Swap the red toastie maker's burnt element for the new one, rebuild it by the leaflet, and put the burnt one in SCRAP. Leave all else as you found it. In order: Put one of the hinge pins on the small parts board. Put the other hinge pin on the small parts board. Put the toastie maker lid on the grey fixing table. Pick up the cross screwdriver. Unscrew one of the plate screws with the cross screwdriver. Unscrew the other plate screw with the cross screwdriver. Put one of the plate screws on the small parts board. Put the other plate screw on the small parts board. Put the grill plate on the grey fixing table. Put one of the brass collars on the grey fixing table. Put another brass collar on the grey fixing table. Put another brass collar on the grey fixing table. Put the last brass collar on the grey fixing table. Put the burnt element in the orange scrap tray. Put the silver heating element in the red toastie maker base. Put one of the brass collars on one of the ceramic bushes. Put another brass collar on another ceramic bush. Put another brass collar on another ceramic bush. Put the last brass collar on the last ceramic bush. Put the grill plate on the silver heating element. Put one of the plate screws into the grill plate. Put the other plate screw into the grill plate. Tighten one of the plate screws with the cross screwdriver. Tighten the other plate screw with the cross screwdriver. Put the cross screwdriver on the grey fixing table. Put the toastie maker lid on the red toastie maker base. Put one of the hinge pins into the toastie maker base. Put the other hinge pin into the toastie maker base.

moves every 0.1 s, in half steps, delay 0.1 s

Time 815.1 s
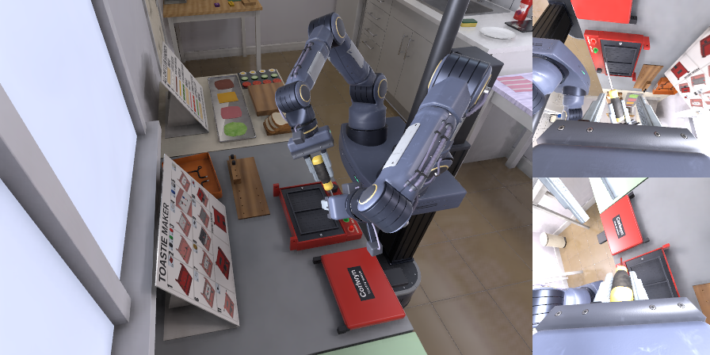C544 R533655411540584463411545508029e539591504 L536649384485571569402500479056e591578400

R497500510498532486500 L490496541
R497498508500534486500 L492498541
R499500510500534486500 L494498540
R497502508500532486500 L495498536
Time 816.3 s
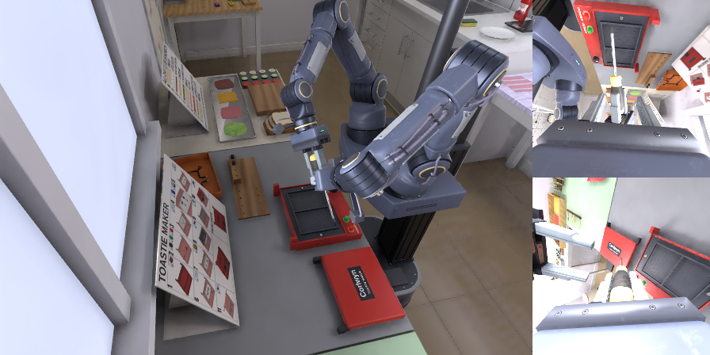C544 R531657414527574438452566558029e543584517 L531648402485571569402500479056e598575404

R493502507500532486500 L498500518
R499502508500532488500 L498498516
R497502508500530488500 L498498512
R497502508499526490500 L499498510
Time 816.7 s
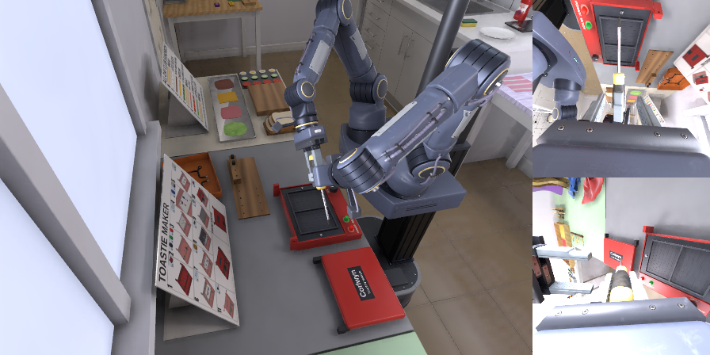C544 R529658415519572433473570567029e546582519 L530649405485571569402500479056e599575405

R497502506499518492500 L501500506
R501500504499512496500
R501498504
L501498504
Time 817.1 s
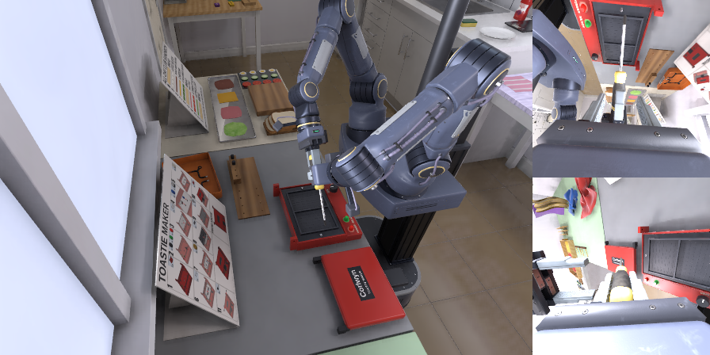C544 R529659415515570431485571569029e547581520 L530649406485571569402500479056e599575405

L501498504
hold
hold
L501500504
L501504508
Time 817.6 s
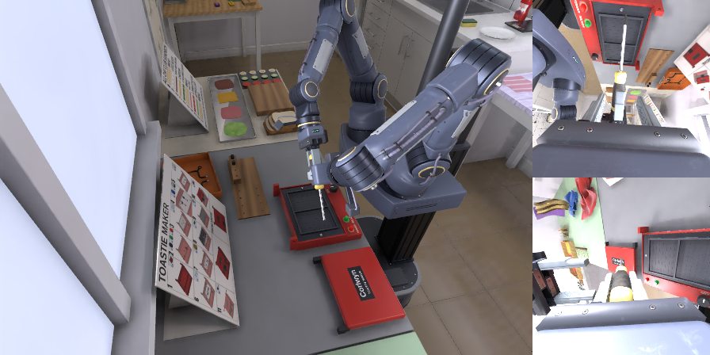C544 R528659415515570431485571569029e547581520 L530649406485571569402500479056e599575405

L500512516
L499518522
L500520526
L500522528
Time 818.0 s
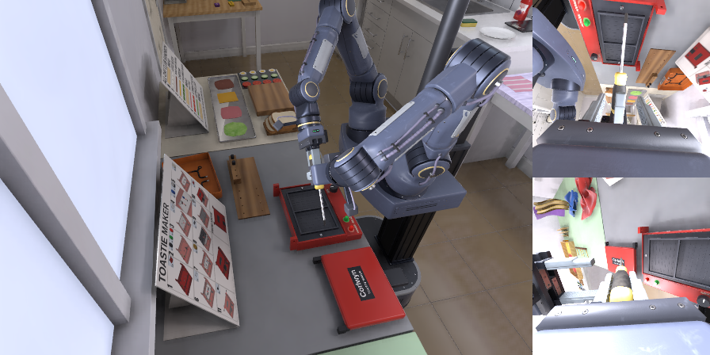C544 R528659415515570431485571569029e547581520 L529652409485570569402500479056e599575405

L500524530498498500500
L498524530
L498522528
L499522524
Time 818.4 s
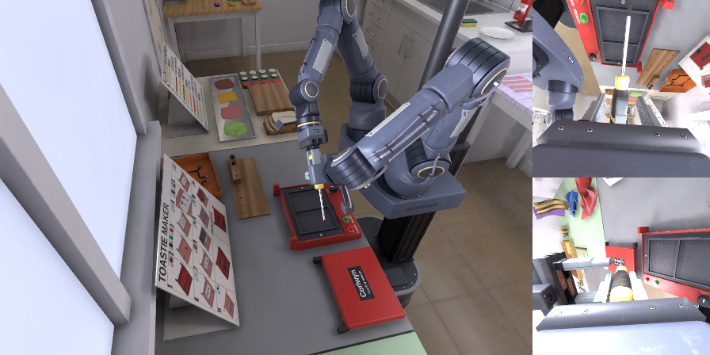C544 R529659415515570431485571569029e547581520 L529657415484571569402500478056e598575405

L500516518
L500508512
L501502508
hold
